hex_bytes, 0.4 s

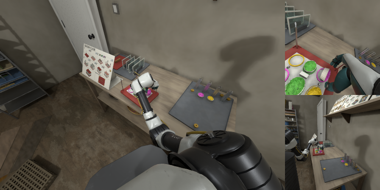R 63 544 533, -11 99 12, 65 -2 76, 56, tips 15 11 125, 24 82 125, 7 83 126, -10 40 66, -22 40 59. Base. Camera 637, 1 76 65, 100 -1 0

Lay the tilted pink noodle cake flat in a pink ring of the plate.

7FF7FE8BC7D483F873696800800800800800800800800800800800800800800800800800800
